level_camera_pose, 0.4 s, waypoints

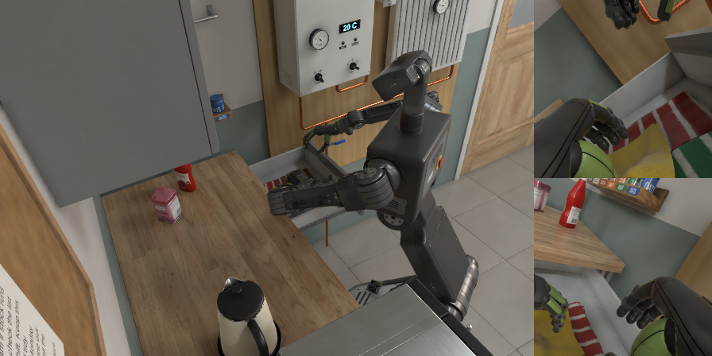R 108 1064 1511, -47 88 -13, -87 -43 24, 43, tips 15 18 124, 21 76 125, 4 77 125, -12 77 122, -27 78 110. L 28 1184 1414, -16 88 44, 39 47 -79, 45, tips 15 -17 124, 21 -77 125, 4 -77 125, -13 -77 122, -27 -79 109. Base. Camera 2002, -6 62 78, 100 9 0
R527766628453588487413457524043t500500500i500500500m500500500r500500500l500500500 L507796603484588544539547421045t500500500i500500500m500500500r500500500l500500500 B500500500

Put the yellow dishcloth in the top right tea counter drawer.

L508797602483588545538548421031t500493500i500506500m500506500r500510500l500509500
